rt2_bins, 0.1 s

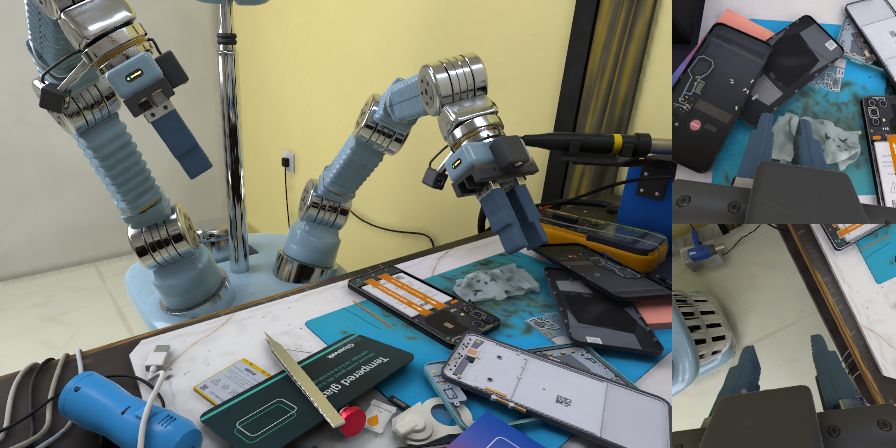R 491 -269 898, 22 44 -87, 95 -28 10, 50. L 738 30 820, 68 -9 -73, -14 -99 0, 22. Camera 1040 -453 1031, -76 54 -35, 57 82 2

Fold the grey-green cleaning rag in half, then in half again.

0 128 128 128 128 128 128 119 128 128 128 128 128 128 195
